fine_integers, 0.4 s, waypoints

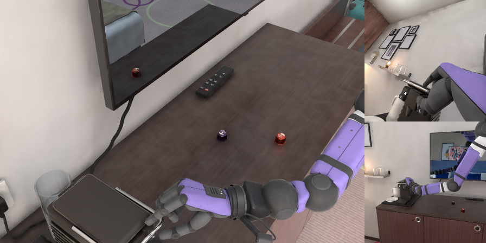R 640 -239 1147, 71 -49 -51, 24 -52 82, 11, tips 15 26 122, 15 69 123, 6 36 87, -9 31 78, -18 32 70. Camera 953 51 1779, -60 -45 -66, -60 80 0
64017,-23938,114743,20784,7245,7391,1096,1508,2632,12192,1508,6851,12266,635,3605,8680,-874,3133,7834,-1842,3211,7016

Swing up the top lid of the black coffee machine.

64005,-24054,115738,20909,7106,7659,219,1515,3409,12190,1563,6559,12316,632,3599,8682,-882,3167,7783,-1802,3260,7038
